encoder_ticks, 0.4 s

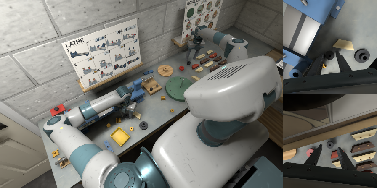R joints 75 61 -90 49 -87 76 -168, 616 -701 70, 0 1 -100, -42 -91 -1, 59. L joints 67 22 -92 112 66 -88 39, 474 35 24, 0 0 -100, -78 -62 0, 46. Torso joints 808. Base. Camera 48 221 926, 47 -34 -82, -56 -83 1
2905,2741,1028,2602,1063,2911,140,59,2807,2304,996,3327,2794,1049,2494,46,808,0,0,2048

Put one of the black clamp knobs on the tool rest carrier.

2905,2741,1028,2602,1063,2911,140,59,2813,2304,1002,3333,2804,1040,2502,0,808,0,0,2048
